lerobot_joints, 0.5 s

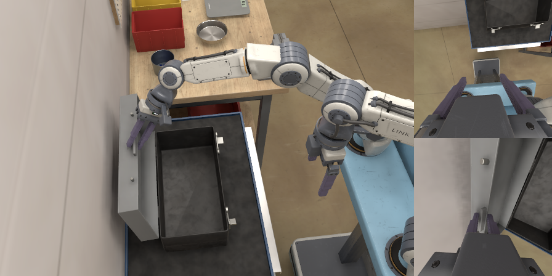R joints 9 47 58 29 47 61, 959 -205 335, 54 28 -79, -83 0 -56, 19. L joints -30 -7 96 0 92 30, 527 44 501, 0 0 -100, 0 -100 0, 80. Torso joints 930. Camera 798 488 1310, -4 -58 -82, -99 11 -3
{"right_j1.pos": 9.1, "right_j2.pos": 46.7, "right_j3.pos": 58.3, "right_j4.pos": 29.4, "right_j5.pos": 47.2, "right_j6.pos": 61.0, "right_grip.pos": 24, "left_j1.pos": -29.7, "left_j2.pos": -7.2, "left_j3.pos": 95.6, "left_j4.pos": 0.0, "left_j5.pos": 91.6, "left_j6.pos": 29.7, "left_grip.pos": 100, "t1.pos": 930.0}

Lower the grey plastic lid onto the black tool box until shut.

{"right_j1.pos": 11.9, "right_j2.pos": 34.4, "right_j3.pos": 81.0, "right_j4.pos": 41.3, "right_j5.pos": 41.4, "right_j6.pos": 45.7, "right_grip.pos": 23, "left_j1.pos": -29.7, "left_j2.pos": -7.2, "left_j3.pos": 95.6, "left_j4.pos": 0.0, "left_j5.pos": 91.6, "left_j6.pos": 29.7, "left_grip.pos": 100, "t1.pos": 929.9}
